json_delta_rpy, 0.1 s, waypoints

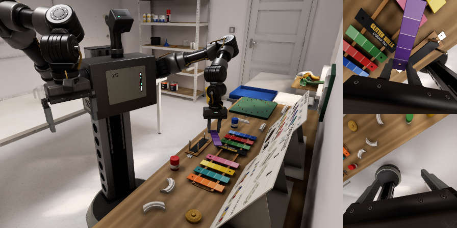R 472 -365 334, 0 0 -100, 0 -100 0, 110. L 466 280 88, 0 0 -100, -63 -77 0, 35. Base. Camera 1125 -531 622, -71 58 -40, 63 77 0

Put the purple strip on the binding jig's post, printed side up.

{"right": {"position": {"x": -0.3, "y": 0.3, "z": 0.0}}, "left": {"position": {"x": -19.5, "y": 17.5, "z": -0.3}, "rotation": {"roll": 0.2, "pitch": 0.5, "yaw": -22.5}, "grip": 0.20}, "base": {"forward": -0.5, "left": 0.0, "turn_left": 0.0}}
